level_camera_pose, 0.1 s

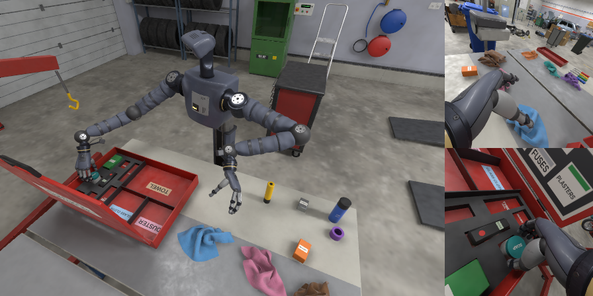R -734 920 783, 0 100 0, 13 0 -99, 66, tips 15 6 124, 21 87 126, 4 87 125, -12 88 121, -28 89 109. L 1 740 482, -54 62 -57, -73 0 69, 96, tips 15 10 124, 21 -104 125, 4 -104 125, -13 -105 122, -28 -103 103. Base. Camera 982, 1 67 74, 100 -1 0
R316730446500600500513500401066t500500500i500500500m500500500r500500500l500500500 L500685371446562443427500569096t500500500i500500500m500500500r500500500l500500500 B500500500

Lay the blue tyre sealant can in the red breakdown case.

R317724446500600500513500401067r500499500 Li500501500l500500501
